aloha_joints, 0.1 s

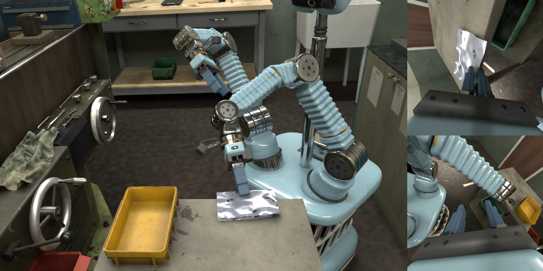R joints -66 -21 -38 102 17 72 83, 342 -109 948, 10 83 -55, 83 24 51, 46. L joints -85 50 -78 98 -24 59 168, 522 157 789, 39 69 -61, -41 -47 -78, 10. Torso joints 247. Camera 1044 634 1372, -55 -66 -50, -75 66 -5
[-1.476, 0.877, -1.361, 1.716, -0.425, 1.021, 2.924, 0.11, -1.144, -0.366, -0.658, 1.782, 0.289, 1.259, 1.454, 0.49, 0.247]

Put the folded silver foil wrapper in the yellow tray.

[-1.476, 0.877, -1.361, 1.716, -0.425, 1.021, 2.924, 0.00, -1.144, -0.366, -0.658, 1.782, 0.289, 1.259, 1.454, 0.49, 0.247]
